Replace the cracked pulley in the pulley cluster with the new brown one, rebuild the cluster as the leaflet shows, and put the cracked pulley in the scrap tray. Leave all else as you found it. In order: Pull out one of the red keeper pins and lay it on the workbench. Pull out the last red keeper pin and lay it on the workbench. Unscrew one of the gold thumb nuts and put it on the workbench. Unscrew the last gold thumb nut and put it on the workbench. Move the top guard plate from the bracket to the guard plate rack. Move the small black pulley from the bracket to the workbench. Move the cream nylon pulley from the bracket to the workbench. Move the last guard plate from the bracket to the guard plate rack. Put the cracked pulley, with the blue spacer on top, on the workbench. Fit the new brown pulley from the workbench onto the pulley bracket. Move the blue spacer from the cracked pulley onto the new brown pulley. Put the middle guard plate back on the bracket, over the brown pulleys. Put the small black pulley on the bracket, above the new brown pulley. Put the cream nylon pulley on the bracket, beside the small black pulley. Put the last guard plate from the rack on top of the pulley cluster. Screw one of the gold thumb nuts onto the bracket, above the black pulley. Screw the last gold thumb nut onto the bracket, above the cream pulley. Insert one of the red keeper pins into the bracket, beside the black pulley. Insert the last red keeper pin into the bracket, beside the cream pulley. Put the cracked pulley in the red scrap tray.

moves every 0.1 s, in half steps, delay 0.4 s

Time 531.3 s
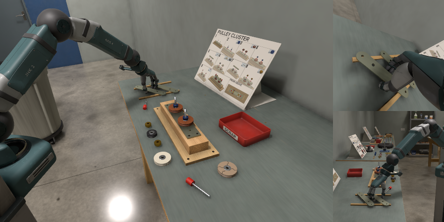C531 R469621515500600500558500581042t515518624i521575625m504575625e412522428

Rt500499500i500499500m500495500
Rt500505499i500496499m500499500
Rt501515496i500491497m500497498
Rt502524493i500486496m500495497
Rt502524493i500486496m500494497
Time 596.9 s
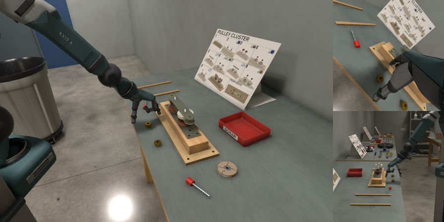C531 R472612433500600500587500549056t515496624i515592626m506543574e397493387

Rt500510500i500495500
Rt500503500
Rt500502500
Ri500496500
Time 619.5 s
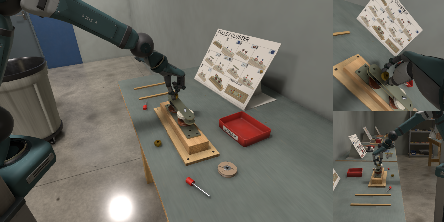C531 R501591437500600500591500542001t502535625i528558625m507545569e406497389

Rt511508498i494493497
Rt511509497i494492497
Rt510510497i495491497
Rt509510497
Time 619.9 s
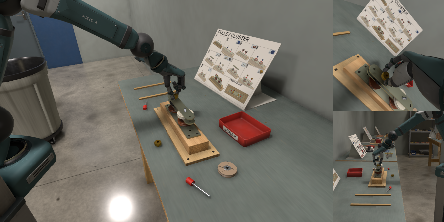C531 R501591437500600500591500542006t505532625i524561626m507545569e406497389

Rt503499500i498501500
Rt502496500i499504500
Rt500496500i500505500
Rt496498500i505503500
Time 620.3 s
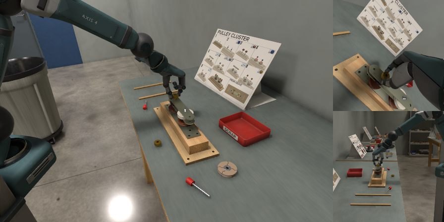C531 R501591437500600500591500542010t513529625i516564626m507545569e406497389

Rt489501500i510499500
Rt486505500i514494500
Rt487507500i511493500
Rt495509499i504492499
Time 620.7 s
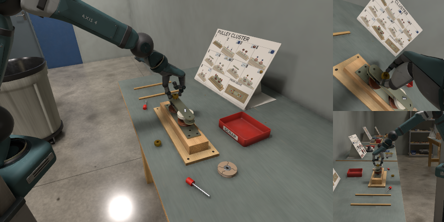C531 R501591437500600500591500542016t514526625i516568626m507545569e406497389

Rt504511499i498490498
Rt509512499i494489497
Rt510507500i495492498
hold
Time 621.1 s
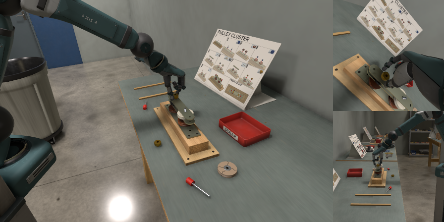C531 R501591437500600500591500542009t499530625i530563626m507545569e406497389

Rt509505499i495494498
Rt510506498i495494497
Rt511506498i494494497
Rt511507498i494493497
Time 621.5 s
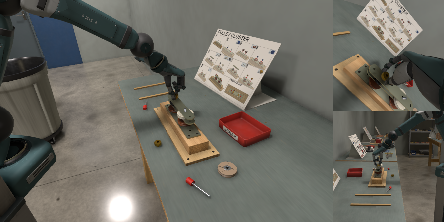C531 R501591437500600500591500542001t502535625i528558625m507545569e406497389

Rt511508497i494493497
Rt510509497i495491497
Rt509510497
Rt504499500i497501500
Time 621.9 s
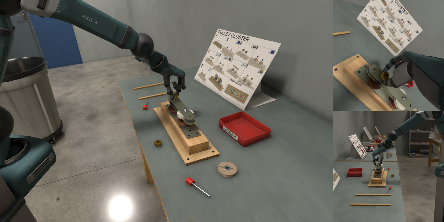C531 R501591437500600500591500542006t506532625i523562626m507545569e406497389

Rt502497500i498504500
Rt501495500i499505500
Rt498497500i503503500
Rt491499500i508500500
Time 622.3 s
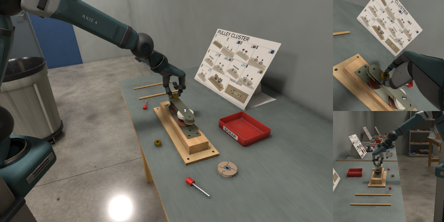C531 R502591437500600500591500542010t514530625i516564626m507545569e406497389

Rt486504500i513496500
Rt486507500i513493500
Rt492508499i507493499
Rt501510499i500491498
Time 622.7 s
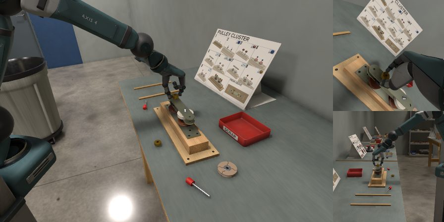C531 R501591437500600500591500542016t514525625i517569626m507545569e406497389

Rt507511499i495489498
Rt509511499i494490498
Rt509506500i495493498
Rt509506500
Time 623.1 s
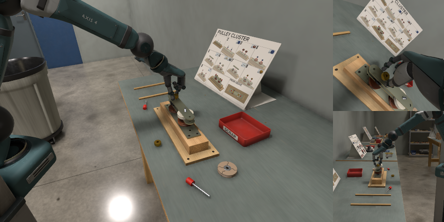C531 R501591437500600500591500542006t499532624i530561625m507545569e406497389

Rt510506499i495494497
Rt511507498i494494497
Rt512507498i494494497
Rt512508497i494493497
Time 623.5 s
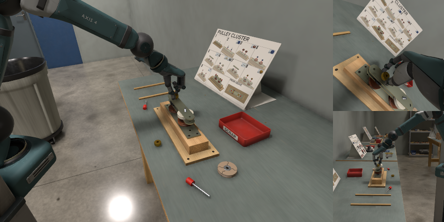C531 R501591437500600500591500542002t501534625i527559626m507545569e406497389

Rt511509497i495492497
Rt510510497i496491497
hold
Rt503498500i498502500
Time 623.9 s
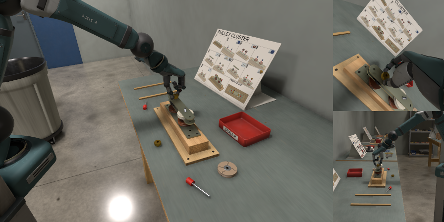C531 R501591437500600500591500542008t507531625i522563626m507545569e406497389

Rt501496500i498505500
Rt499496500i500504500
Rt494498500i505502500
Rt488502500i511498500
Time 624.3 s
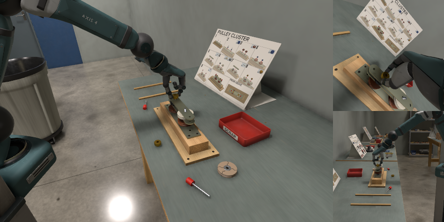C531 R501591437500600500591500542010t514529625i516564625m507545569e406497389

Rt486506500i514494500
Rt490508500i511493500
Rt497509499i503492499
Rt505511499i497490498
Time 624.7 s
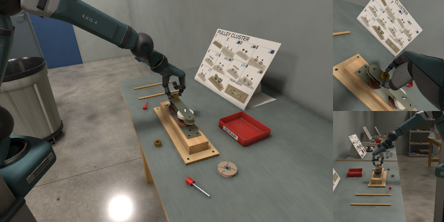C531 R501591437500600500591500542016t511525625i518568626m507545569e406497389

Rt509511499i494489497
Rt509507500i495492498
Rt509506500i495493498
Rt510506499i495494498
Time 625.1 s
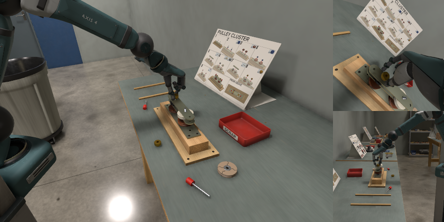C531 R501591437500600500591500542002t500535624i529559625m507545569e406497389

Rt510506498i494494497
Rt511507498i494493497
Rt512508498i494493497
Rt511509497i494492497
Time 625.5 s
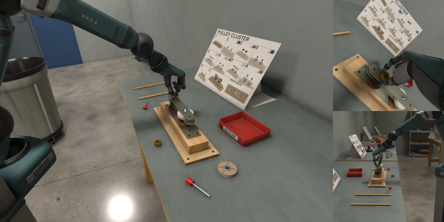C531 R501591437500600500591500542003t502534625i527559626m507545569e406497389

Rt510510497i495491497
Rt508511497
Rt503499500i498501500
Rt501496500i499504500
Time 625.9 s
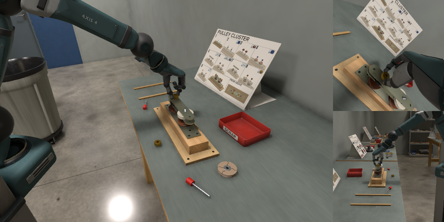C531 R501591437500600500591500542009t509530625i521563626m507545569e406497389

Rt501495500i500505500
Rt497497500i504503500
Rt490501500i509499500
Rt485505500i513495500
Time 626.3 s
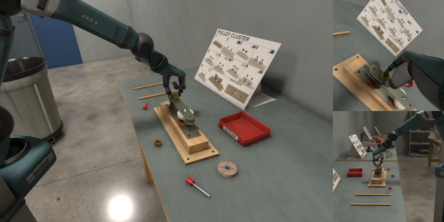C531 R501591437500600500591500542012t514528625i515565626m507545569e406497389

Rt486508499i512493499
Rt494508499i506492499
Rt503510499i499491498
Rt508511499i494489498
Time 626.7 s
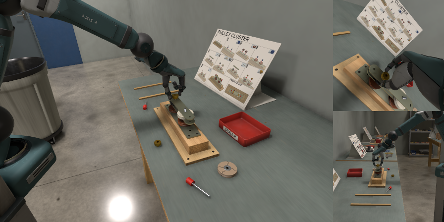C531 R501591437500600500591500542016t508525625i522568626m507545569e406497389

Rt510507500
hold
Ri496493498
Rt509506499
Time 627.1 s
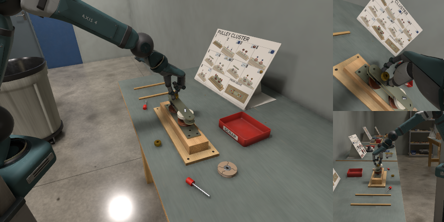C531 R501591437500600500591500542002t501535624i529558625m507545569e406497389

Ri495493497
Rt510507499i495493497
Ri495493497
Rt510508498i496493497
hold
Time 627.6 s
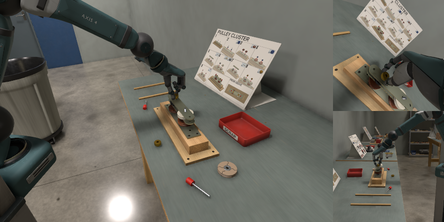C531 R501591437500600500591500542003t502534625i527559626m507545569e406497389

Rt503499500i499501500
Rt500498500i500502500
Rt499496500i502504500
Rt498498500
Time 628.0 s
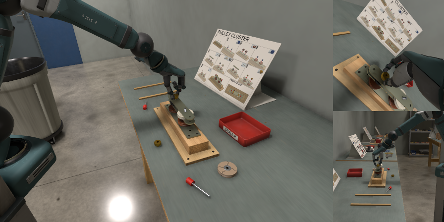C531 R501591437500600500591500542007t505532625i523562626m507545569e406497389

Rt496500500i504500500
Rt494503500i506497500
Rt493505500i506495500
Rt496506499i504495499
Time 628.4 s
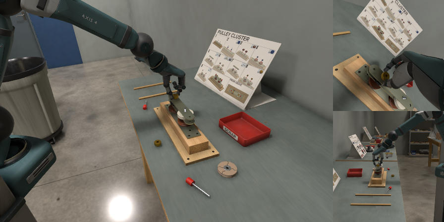C531 R501591437500600500591500542011t506528625i523565626m507545569e406497389

Rt502508500i499493499
Rt507510499i495491498
Rt509510499i494489497
Rt509506499i495493498
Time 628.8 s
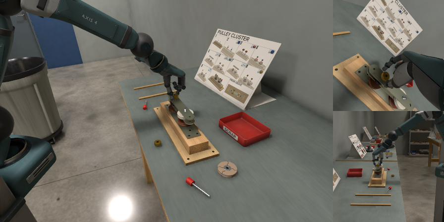C531 R501591437500600500591500542010t500529625i529564626m507545569e406497389

hold
hold
Rt508506500
Ri497493498
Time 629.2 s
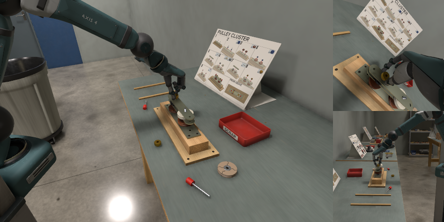C531 R501591437500600500591500542001t501535625i528558625m507545569e406497389

hold
hold
Rt509507499
Ri497493497
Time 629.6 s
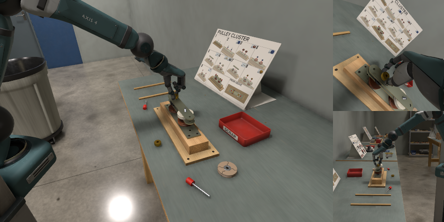C531 R501591437500600500591500542003t502534624i527559626m507545569e406497389

Rt505508498
Rt501502500i501498499
Rt497498500i504503500
Rt498496500i503504500
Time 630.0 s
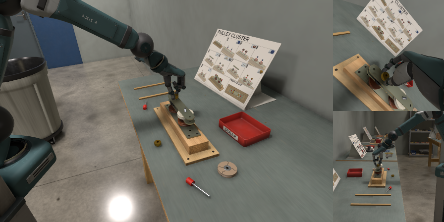C531 R501591437500600500591500542003t502534625i527560626m507545569e406497389

Rt503494500i498506500
Rt509493500i492506500
Rt513494500i488505500
Rt499500500i501500500
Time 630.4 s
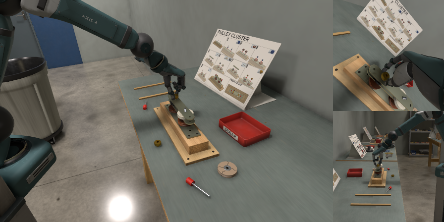C531 R501591437500600500591500542005t501532624i529561625m507545569e406497389

Rt500501500i499500500m500500502
Rt505499500i496501500m500499505
hold
hold
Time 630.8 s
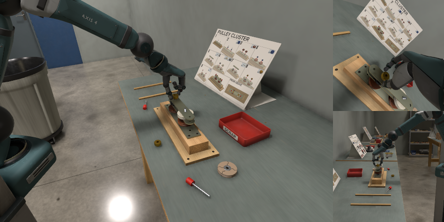C531 R501591437500600500591500542015t509526625i522568626m507545569e406497389

R500504500i497500500
R500506500
Ri499500500
hold
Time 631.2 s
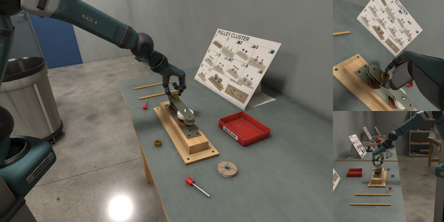C531 R501591437500600500591500542016t514525625i517569626m507544574e406497389

hold
Rt500506500i500494500
hold
Rt500506500i500494500
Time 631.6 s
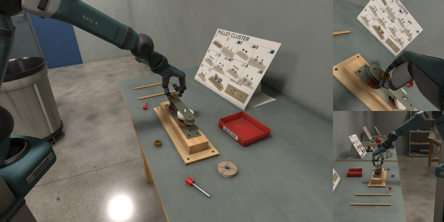C531 R501592437500600500591500542017t515525625i515569626m507543574e407497389

Rt500502499i500497499
Rt501505498i501493498m500500499
Rt501509497i502489497m500500497
Rt501511497i502489497
Rm500500497
Ri501489497m500500497
Rm500500497
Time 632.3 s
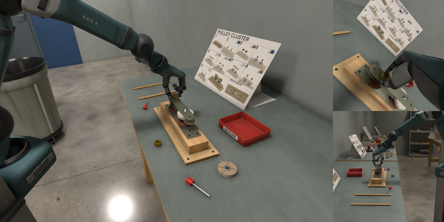C531 R501592437500600500591500542011t515528624i515565626m507544574e407497389

Rm500500497
hold
Rm500500497
hold
Rm500500497
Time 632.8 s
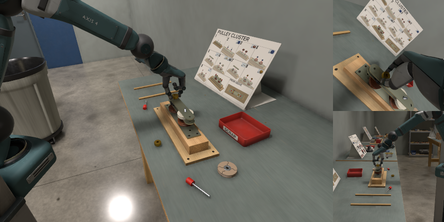C531 R501592437500600500591500542010t515529624i515564626m507544569e407497389

hold
Rm500501498
hold
hold
hold
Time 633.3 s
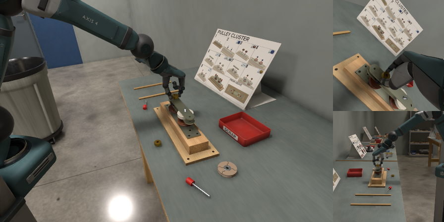C531 R501592437500600500591500542010t515529624i515564626m507544565e407497389

Rt500508498i501492498m500500501
Rt500498500i500502500m500500502
Rt500495500i501505500m500500503
Rt495496500i505504500m500500503
Rt489500500i511500500
Rt485505500i514495500m500500502
Rt487507500i511493500
Rt495509500i504492499m500500502
Rt504511499i497490498
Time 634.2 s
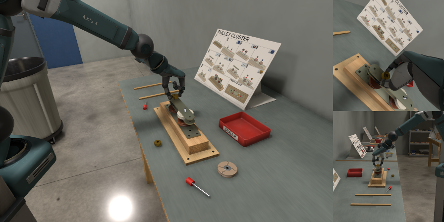C531 R501592437500600500591500542016t514525624i517568626m507545566e407497389

Rt510513499i494488497
Rt511508500
Ri495492498m500500501
Rt511507499i495493497
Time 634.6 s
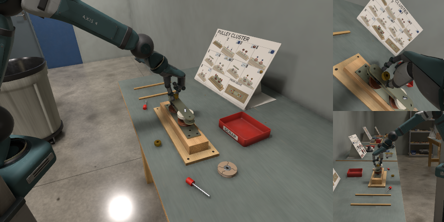C531 R501592437500600500591500542007t498531624i531562626m507545568e407497389

Rt511507498i494493497
Rt512508497i494492496
Rt512509497i494492497
Rt511510497i494491497
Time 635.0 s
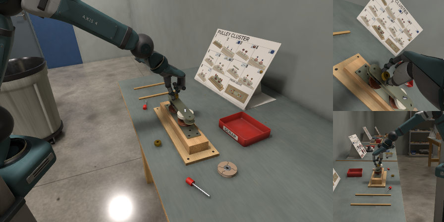C531 R501592437500600500591500542002t502534625i528558625m507545569e406497389

Rt510511497i494490497
Rt509511496
Rt504499499i497501499
Rt501497499i499503499
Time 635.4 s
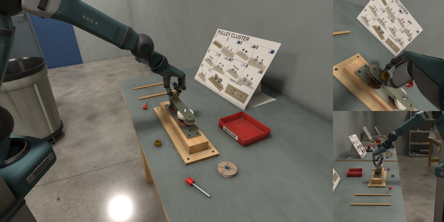C531 R501592437500600500591500542008t508531625i523562626m507545570e407497389

Rt501495500i500505500
Rt498497500i503503500
Rt492499500i509500500
Rt486504500i513496500
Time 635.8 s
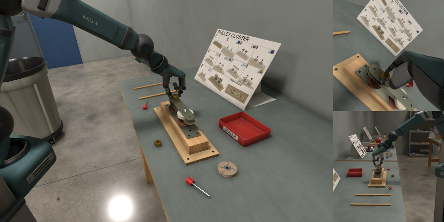C531 R502592437500600500591500542012t515528624i515565626m507545570e407497389

Rt486507500i513493500
Rt492508500i507493500
Rt501510500i500491499
Rt507512499i494489497
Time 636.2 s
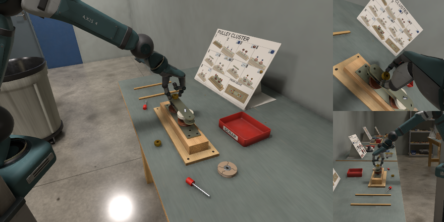C531 R501592437500600500591500542016t510525624i521568625m507545570e407497389

Rt509512499i493488497
Rt510507500i495492498
Rt510507499
Rt511507499i495493497
